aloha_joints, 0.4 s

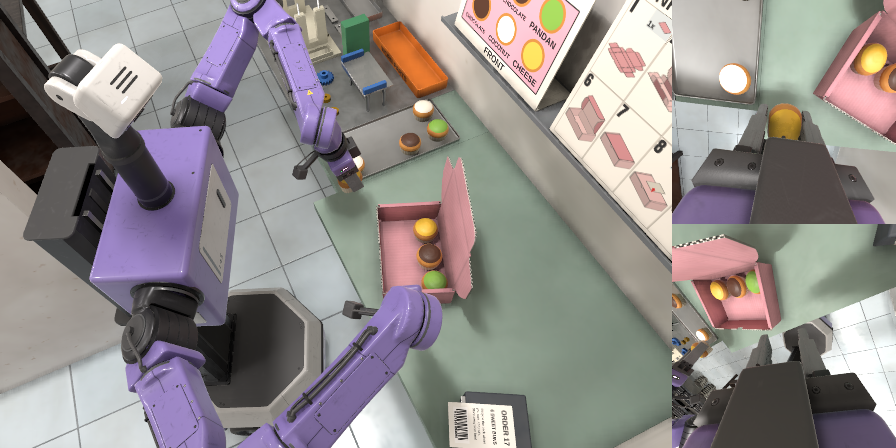R joints 122 59 72 105 -31 -93 70, 493 -195 181, 7 37 -93, 3 -93 -37, 40. L joints 139 49 56 134 -55 -91 123, 403 170 115, 28 10 -96, 34 -94 0, 45. Torso joints 680. Base. Camera 424 -507 1018, -6 52 -85, 100 -2 -8
[2.424, 0.864, 0.979, 2.343, -0.953, -1.580, 2.149, 0.48, 2.136, 1.037, 1.259, 1.826, -0.537, -1.627, 1.220, 0.42, 0.680, 0.000, 0.000, 0.000]

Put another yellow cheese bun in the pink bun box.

[2.228, 0.537, 1.139, 2.063, -0.992, -1.427, 1.996, 0.48, 2.136, 1.037, 1.259, 1.826, -0.536, -1.628, 1.220, 0.42, 0.680, 0.000, 0.000, 0.000]
